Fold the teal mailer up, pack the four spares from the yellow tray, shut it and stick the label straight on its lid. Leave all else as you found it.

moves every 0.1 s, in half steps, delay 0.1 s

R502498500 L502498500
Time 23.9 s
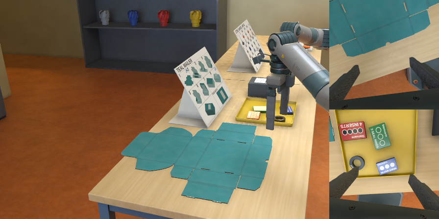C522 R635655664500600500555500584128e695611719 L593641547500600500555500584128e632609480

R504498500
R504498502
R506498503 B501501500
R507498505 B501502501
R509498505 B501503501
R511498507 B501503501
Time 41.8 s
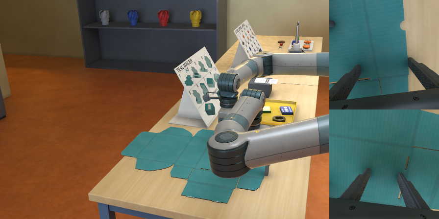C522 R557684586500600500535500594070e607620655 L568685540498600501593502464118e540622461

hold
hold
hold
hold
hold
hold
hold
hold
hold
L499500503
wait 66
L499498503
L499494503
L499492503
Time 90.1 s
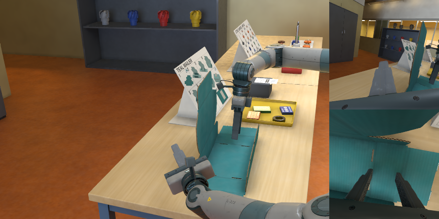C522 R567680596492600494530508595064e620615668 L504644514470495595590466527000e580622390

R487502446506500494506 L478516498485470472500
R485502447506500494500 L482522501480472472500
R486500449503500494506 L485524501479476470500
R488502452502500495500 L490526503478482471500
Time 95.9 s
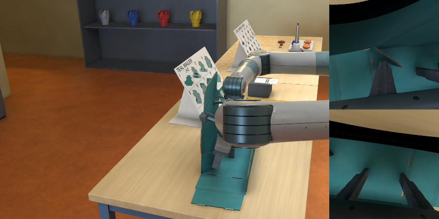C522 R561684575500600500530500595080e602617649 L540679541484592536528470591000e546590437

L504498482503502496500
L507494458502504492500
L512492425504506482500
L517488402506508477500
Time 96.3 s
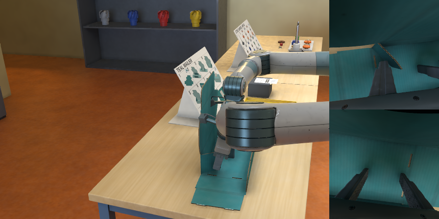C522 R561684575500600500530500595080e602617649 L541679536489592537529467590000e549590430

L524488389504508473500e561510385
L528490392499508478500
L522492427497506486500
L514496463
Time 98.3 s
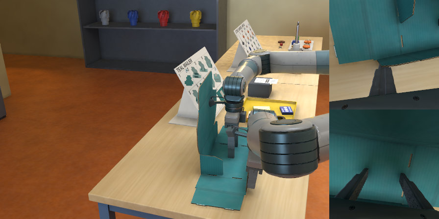C522 R561684575500600500530500595080e602617649 L563679510498596528529474592000e560591411

L446498538500504487500
L449498548497504486500
L463500561497504486500
L478500569495504487500e459490584
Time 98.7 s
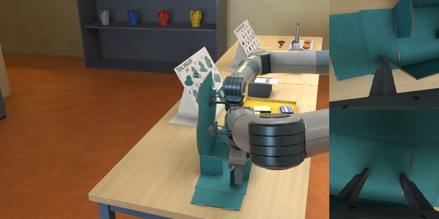C522 R561684575500600500530500595080e602617649 L554679518508596526528473592000e554590419

L494500569495504487500
L506496565495504487500
L512494555497504486500
L516496546498504488500
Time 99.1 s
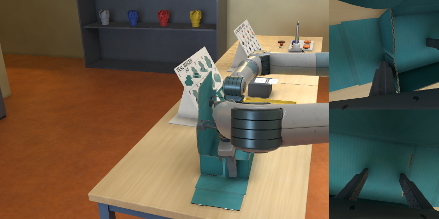C522 R561684575500600500531500595080e602618649 L554679529517596523528473592000e548589433

L519498535
L519500526
L517500518
L511500512
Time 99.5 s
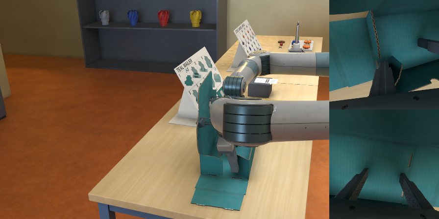C522 R561684575500600500531500595080e602618649 L557679534520595522529473592000e546589438

L507500508
L501500502
L490496485500498504500e504492491
L475494466498498508500
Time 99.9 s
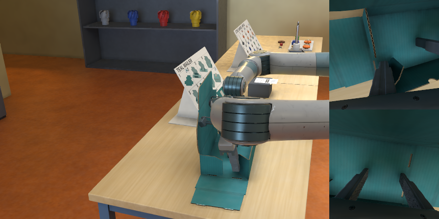C522 R561684575500600500531500595080e602618649 L557679534519596522529473592000e546588438

L458490439493498513500
L445490419490498515530
L438490406484498517500
L441494403480498518540e525480457
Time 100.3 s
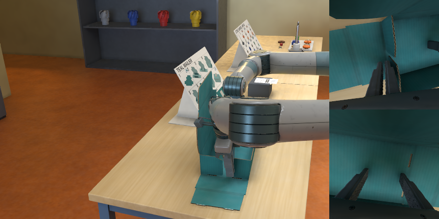C522 R561684575500600500531500595080e602617649 L550678524513597519529478593021e549587432

L447500406477498517540
L454508416476498515540
L468518436481500510540
L480522459486500508540
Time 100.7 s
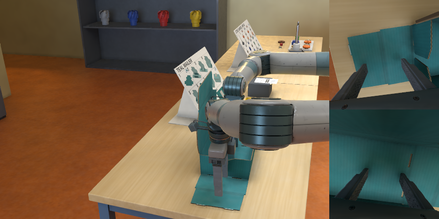C522 R561684575500600500531500595080e602617649 L541678508503600507530492595101e553584424

L491522480491500505518
L498514492
L502508499
L503502501500500500500
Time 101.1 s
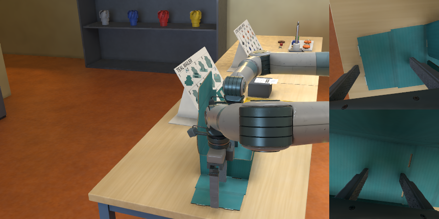C522 R561684575500600500531500595080e602617649 L539682504501600502530498595128e553585424

L501500502
hold
hold
L502506504
L504514507
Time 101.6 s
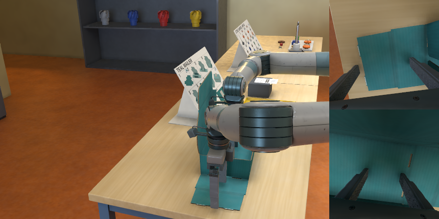C522 R561684575500600500531500595080e602617649 L539682504501600502530498595128e553585424

L504518507
L502516504
hold
hold
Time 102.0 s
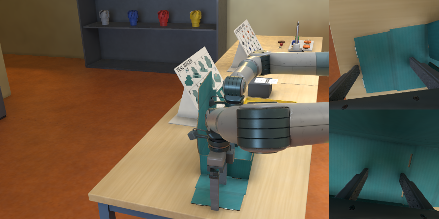C522 R561684575500600500531500595080e602617649 L539685505501600502530498595128e552587425

hold
L503504505
L507502512
L507502517
L507502517e492496518
L505498513502500499500
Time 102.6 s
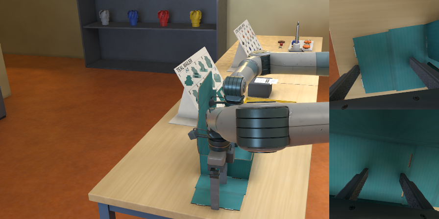C522 R561684575500600500531500595080e602617649 L539685506501600502530498595128e551586427

L505492513504500498500
L505480513510500497500
L506466515516500496500
L504456516524500494500
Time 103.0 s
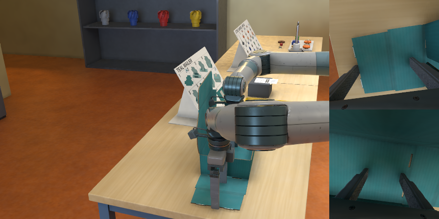C522 R561684575500600500531500595080e602617650 L539683507502600504530496595128e552586425

L505450518529500491500
L504448520531500490500
L504450520531500490500
L504454520527500492500
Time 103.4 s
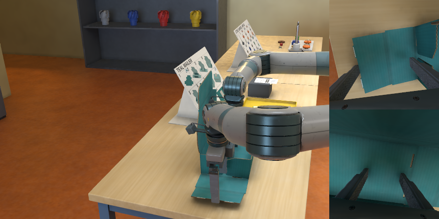C522 R561684575500600500531500595080e602617650 L540675508506598518529481594128e557587416

L506462519524500494500
L506476515
hold
L504494507
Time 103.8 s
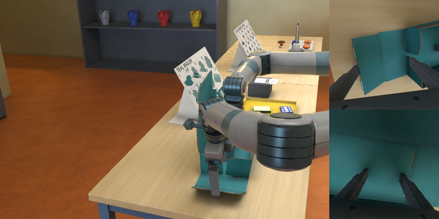C522 R561684575500600500531500595080e602617650 L540670511509595529528469591128e559588412

hold
hold
L506480515506500499500e499492503
L509464529510500497500
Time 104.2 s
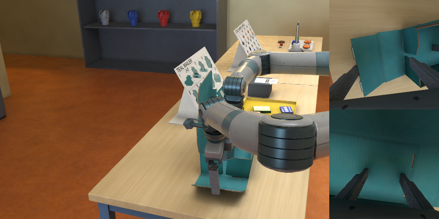C522 R561684575500600500531500595080e602617650 L540669511510595530528469591128e560588412

L511454542510500497500
L514460547508500498500
L516472551
L518486554
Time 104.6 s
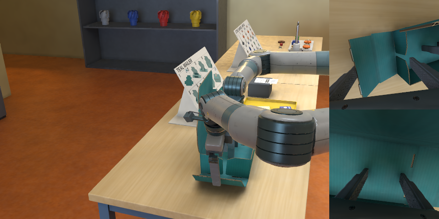C522 R561684575500600500531500595080e602617649 L542663517511593534528464589128e558585414

L519496556e477488546
L520502558
L519508556
L520514558
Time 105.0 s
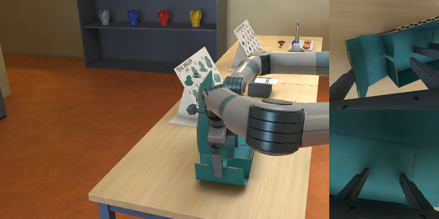C522 R561684575500600500531500595080e602618649 L545662526511593534528464589128e554583423

L519520551505500497500
L518524547508502498500
L515526540508500498500e484514525
L514526534508500498500
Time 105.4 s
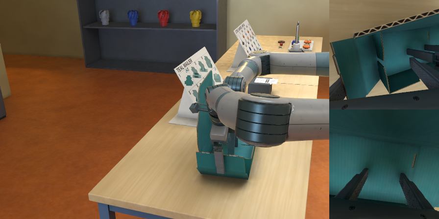C522 R561684575500600500531500595080e602618649 L547666534512593536528462588128e551584429

L512524526
L510520518506500499500
L506512511
hold
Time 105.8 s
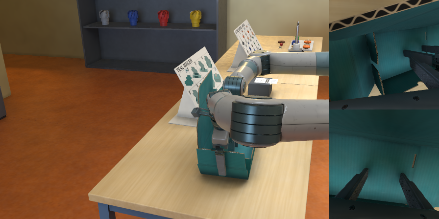C522 R561684575500600500531500595080e602617649 L549670538513591539527459587128e549586431

L499490498
L497476486
L490458465
L485452442502500499500
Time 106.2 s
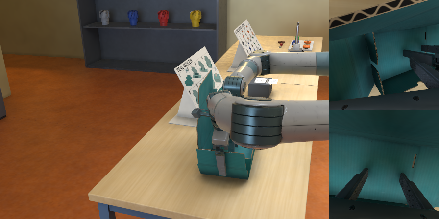C522 R561684575500600500531500595080e602617649 L549668537512591539528459587128e551586428

L478462426e537500430
L474480418
L473506421
L477524428
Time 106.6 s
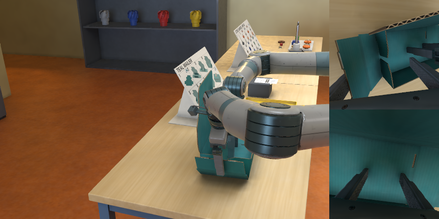C522 R561684575500600500531500595080e602617649 L545662525513591541527457586128e558587415

L486524453
L494512476
hold
hold
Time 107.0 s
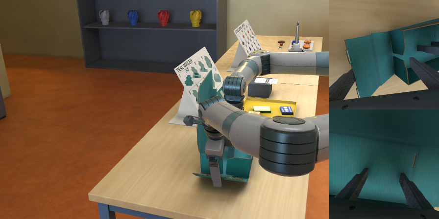C522 R561684575500600500531500595080e602617649 L542665517513591540527457586128e560590410

hold
L505478513502500499500
L509458525506500499500e496482509
L511440533508500498500
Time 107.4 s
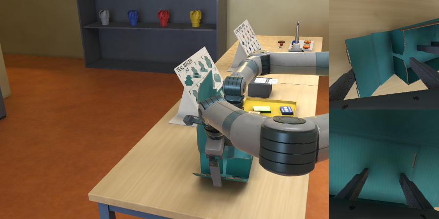C522 R561684575500600500531500595080e602617649 L543663518513590541527457586128e560589411

L513438536508498498482
L517442543508498498500
L521448555510500497470
L523460567510500497500
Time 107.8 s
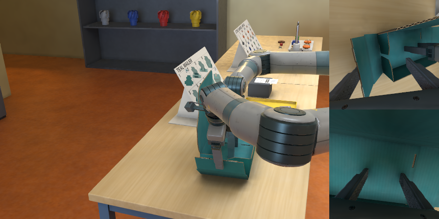C522 R561684575500600500531500595080e602617649 L545653525514588546526452584090e559585413

L525472575508500498480e475480550
L523488576506500499500
L522500574506500499480
L520514562
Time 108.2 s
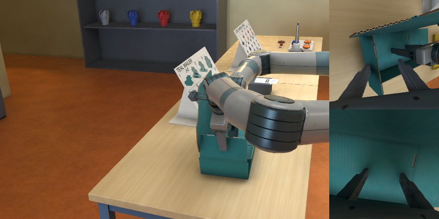C522 R561684575500600500531500595080e602617649 L549650538515586549525449582050e555582422

L517522548504500498482
L512530530
L506532515502500499487
L501536502498500501500
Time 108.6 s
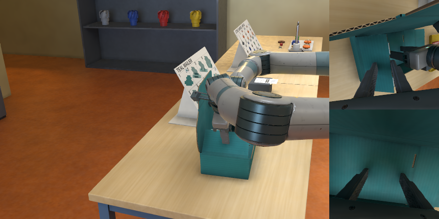C522 R561684575500600500531500595080e602617649 L550652544515585550525448581033e552583427

L498542496e495512507
L497542495
L498538496500500500500
hold
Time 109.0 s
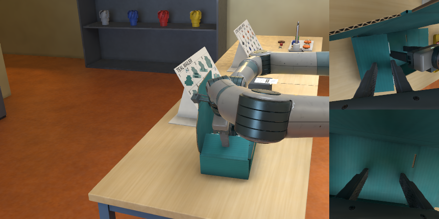C522 R561684575500600500531500595080e602617649 L550657544515586548526449582019e551583428

hold
hold
L501502497490500503500
L501506493479500507490
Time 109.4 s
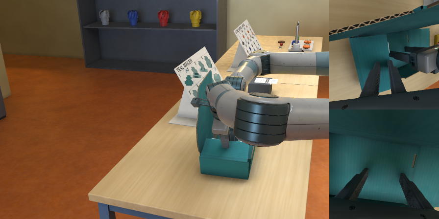C522 R561684575500600500531500595080e602617649 L550658543515587548526450583019e551583429

L499508489467500511500
L501506488463500511490
L499504489461500512500
L499502489461500512508
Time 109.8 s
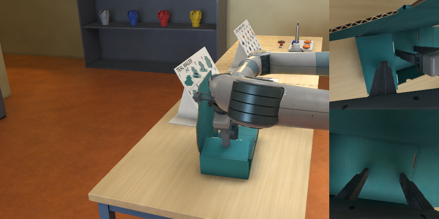C522 R561684575500600500531500595080e602617649 L550659541509595530528469591000e549575439

L498502483469500510500
L497502477479500507526
L494504472
L494506472496500502522
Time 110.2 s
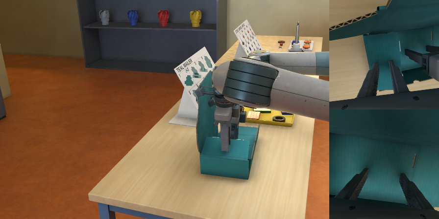C522 R561684575500600500531500595080e602617649 L549659538505599515529484594026e549570446

L493506474502500499500e505508472
L494508476508500498518
L495510482518500495500
L497512490529500491507
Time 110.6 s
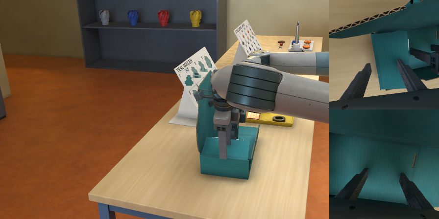C522 R561684575500600500531500595080e602617649 L548661534506598520529479593066e550572439

L500516500535500488500
L503518510536500487500
L506522519535500490500
L508522527529500491500
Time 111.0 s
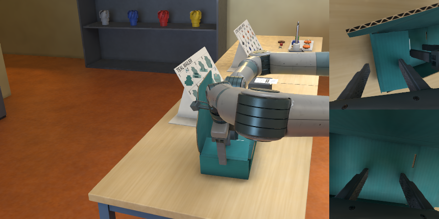C522 R561684575500600500531500595080e602617649 L548664535513591540527458587073e552584426

L511522528518500495500e494532494
L510520527504500498496
L508522519488500504500
L506526511477500508500
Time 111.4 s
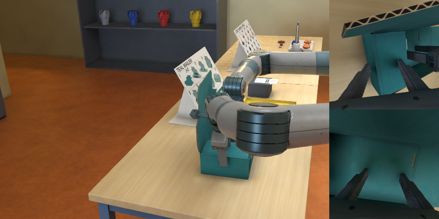C522 R561684575500600500531500595080e602617649 L549667539514588545526453584070e551587427

L503520505479500507500
hold
hold
L502500499498500501495
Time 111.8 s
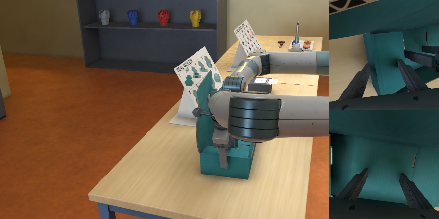C522 R561684575500600500531500595080e602617649 L549670540512592537527461588070e549584433

L502500499
hold
hold
L501510497488500504500
L499520494479500507493e488476550
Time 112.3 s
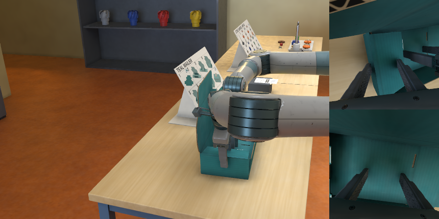C522 R561684575500600500531500595080e602617649 L549670539511592537527462588065e548583434

L498526492473500508500
L496526493471500509489
L497522490471500509500
L496520488473500508490
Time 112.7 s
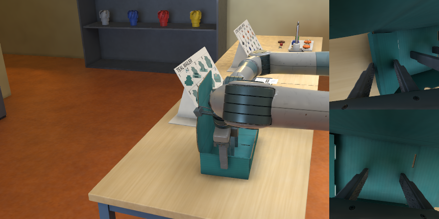C522 R561684575500600500531500595080e602617649 L549674538507597522529477593047e546578445

L497516486474500507488
L497512486477500508490
L498508488481500506488
L498506488485500506490
